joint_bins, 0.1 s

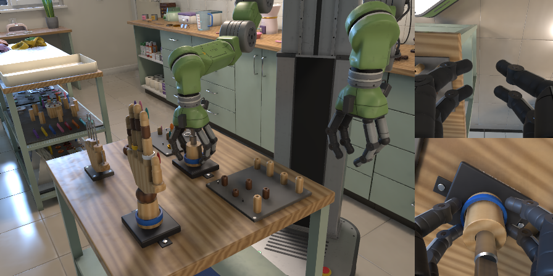R joints 3 -23 63 52 143 114 50, 453 -218 818, -2 1 -100, 2 100 1, 51, tips 19 -34 146, 18 33 146, -18 33 146, -18 -34 146. L joints 0 0 38 77 65 -153 -55, 505 193 918, 0 -1 -100, 50 87 -1, 27, tips 19 22 147, 18 -22 147, -18 -22 147, -18 22 147. Torso joints 767. Base. Camera 1244 228 1269, -82 -41 -40, -43 90 -5

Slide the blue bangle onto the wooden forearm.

128 128 128 128 128 128 128 126 128 128 128 128 128 128 128 128 128 128 128 128 128 128 128 128 128 128 128 56 128 128 128 128 128 128 128 128 128 128 128 128 128 128 128 128
